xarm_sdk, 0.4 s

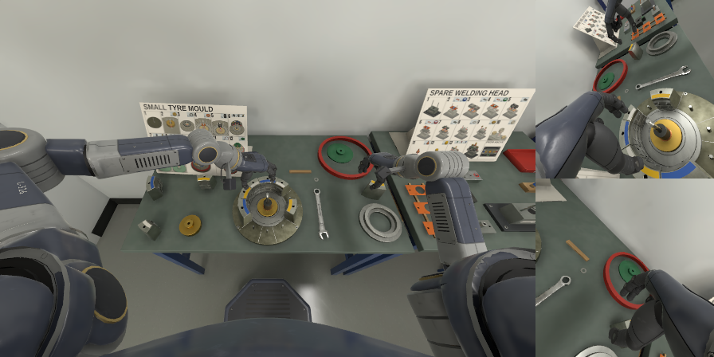R 469 -343 172, 0 0 -100, 98 18 0, 54, tips 15 12 124, 23 81 126, 6 81 125, -10 40 66, -21 39 59. L 450 30 177, 2 -6 -100, -37 93 -6, 74, tips 15 -2 124, 24 -91 125, 7 -91 125, -10 -40 66, -21 -39 59. Base. Head 0 56. Camera 105 0 704, 56 0 -83, 0 -100 0
right.set_servo_cartesian([469.1, -342.6, 171.8, 180.0, -0.1, 100.2])
right.set_gripper_position(478)
right.move_thumb(15.1, 12.3, 124.2)
right.move_index(23.2, 81.2, 125.9)
right.move_middle(6.2, 81.4, 125.4)
right.move_ring(-10.1, 40.2, 66.1)
right.move_little(-21.3, 38.7, 59.2)
left.set_servo_cartesian([449.6, 30.0, 176.9, -176.5, -0.2, -158.4])
left.set_gripper_position(657)
left.move_thumb(14.9, -2.0, 124.1)
left.move_index(24.1, -91.1, 125.3)
left.move_middle(6.6, -91.3, 125.4)
left.move_ring(-9.8, -40.1, 66.0)
left.move_little(-20.9, -38.9, 59.5)
base.move(0.0, 0.0, 0.0)
head.move(0.1, 55.7)

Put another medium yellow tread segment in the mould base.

right.set_servo_cartesian([469.3, -343.0, 171.9, 180.0, 0.0, 100.2])
right.move_thumb(14.9, 12.5, 124.2)
right.move_index(23.0, 81.5, 125.9)
right.move_middle(6.5, 81.7, 124.7)
right.move_ring(-10.2, 40.3, 65.6)
right.move_little(-21.0, 38.7, 59.3)
left.set_servo_cartesian([486.8, 127.4, 176.2, -178.0, -0.2, -128.6])
left.move_thumb(15.3, -1.5, 124.1)
left.move_index(24.2, -91.0, 125.3)
left.move_middle(6.6, -91.2, 125.4)
left.move_ring(-9.8, -40.1, 65.7)
left.move_little(-20.6, -39.0, 59.6)
